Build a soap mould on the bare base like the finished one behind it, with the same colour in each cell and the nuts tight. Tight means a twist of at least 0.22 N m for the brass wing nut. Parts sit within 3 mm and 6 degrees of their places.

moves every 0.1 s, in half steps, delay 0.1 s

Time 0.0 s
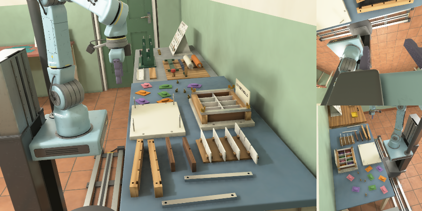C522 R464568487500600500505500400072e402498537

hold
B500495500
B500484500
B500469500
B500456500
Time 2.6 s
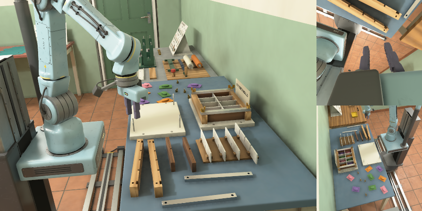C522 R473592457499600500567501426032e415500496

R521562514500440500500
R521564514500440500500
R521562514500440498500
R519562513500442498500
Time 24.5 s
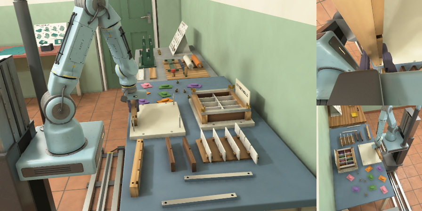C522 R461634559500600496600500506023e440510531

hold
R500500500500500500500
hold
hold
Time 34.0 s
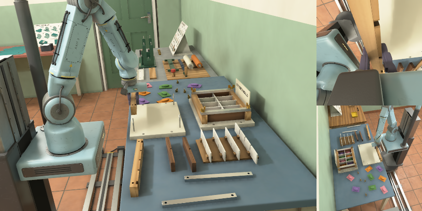C522 R461625561500600499600500506023e434506525

R501500506
hold
R497500505
R495500503
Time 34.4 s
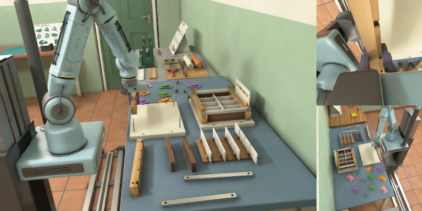C522 R462625561500600499600500506023e434507525

R494500501
R496500499
R495500497
R497500495
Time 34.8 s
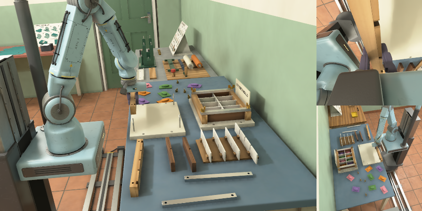C522 R460625562500600499600500506023e434506526

R499500494
R503500493
R503500495
R505500497
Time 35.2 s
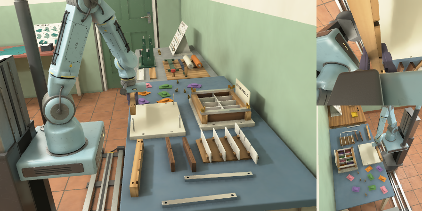C522 R460625561500600499600500506023e434506525

R506500499
R504500501
R501502504
R497502505
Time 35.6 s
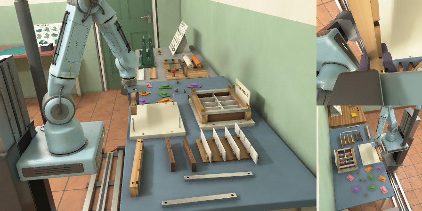C522 R461625561500600499600500506023e434506525

hold
R498502500
hold
hold
R502500500
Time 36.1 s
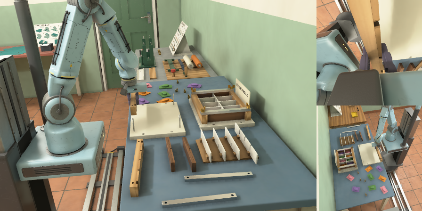C522 R461626561500600500600500505023e434506525

R504498499496500499500
R502498502
R501500504
R498502502498500500500
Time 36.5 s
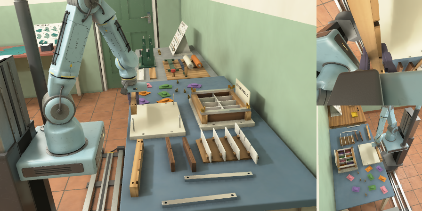C522 R461625561500600498600500505023e434506526

R494502501
R495502497
R497500495
R501500494
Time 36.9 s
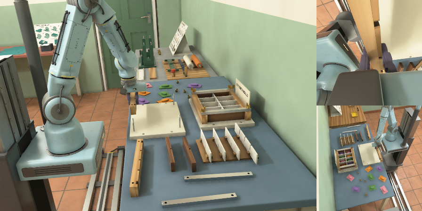C522 R461625561500600499600500505023e434506526

R503502495
R506502499
hold
R500502502
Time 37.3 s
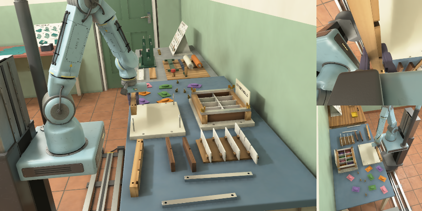C522 R461625561500600499600500506023e434506525

R498502502
hold
R498502500
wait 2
R500496500
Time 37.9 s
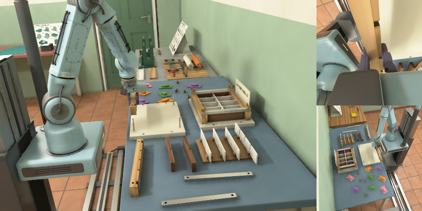C522 R461626561500600499600500505023e434506525

R498492500
R498490500
R500490500500500500500
hold
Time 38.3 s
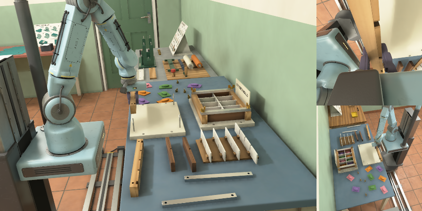C522 R461624561500600497600500506023e433506525

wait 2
R502500500
R502504498
R500506498
R500506500
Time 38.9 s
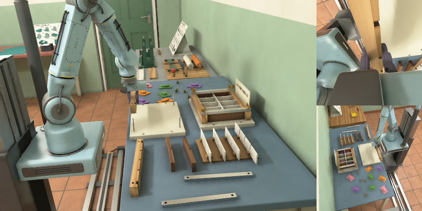C522 R461624561500600497600500506023e433506525

hold
R500500500500500500500
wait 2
R500500502
R501500504
